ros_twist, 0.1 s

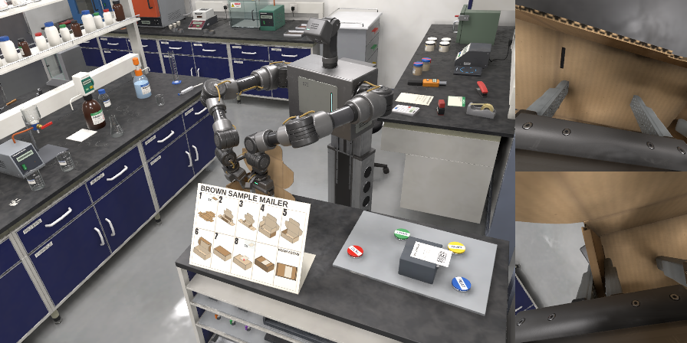R 470 -156 921, -35 -6 -94, 1 100 -7, 12. L 481 -11 905, 0 0 -100, 3 -100 0, 99. Base. Camera 1414 1117 1995, -53 -65 -54, -73 68 -9

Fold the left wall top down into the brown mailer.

right_twist: {linear: {x: 0.001, y: 0.000, z: -0.006}, angular: {x: 0.00, y: 0.00, z: 0.00}}
right_gripper: {position: 0.009}
left_twist: {linear: {x: 0.000, y: 0.000, z: 0.000}, angular: {x: 0.00, y: 0.00, z: 0.00}}
left_gripper: {position: 0.099}
cmd_vel: {linear: {x: 0.000, y: 0.000}, angular: {z: 0.00}}
